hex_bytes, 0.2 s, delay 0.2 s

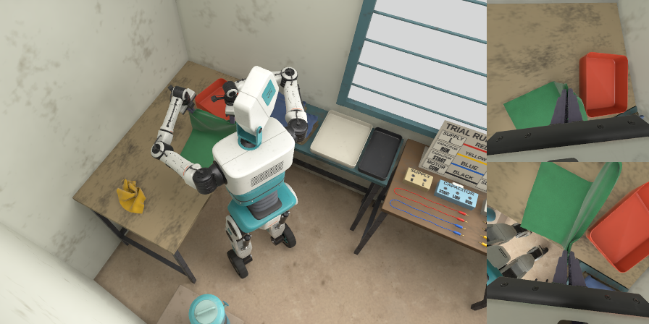R -125 1585 1227, -2 100 3, 7 -3 100, 5. L -355 1586 1308, 5 94 35, 55 -32 77, 3. Base. Camera 2596, -4 85 52, 100 4 0

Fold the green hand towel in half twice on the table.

83771F8B87D680D71FF8A7BB6FA86F82777C8A7FFF800800800
